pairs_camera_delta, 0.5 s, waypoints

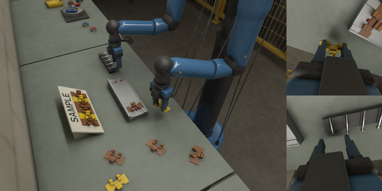R -153 -190 1237, 0 70 71, -45 -64 63, 58. L 76 44 966, -1 70 71, -66 -53 53, 43. Base. Camera 797, 0 -70 -71

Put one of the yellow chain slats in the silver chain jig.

R: position x=+0 y=+0 z=+0 | L: position x=-58 y=-24 z=+16 rotation rx=+0.3 ry=-23.1 rz=-23.3 grip=-10
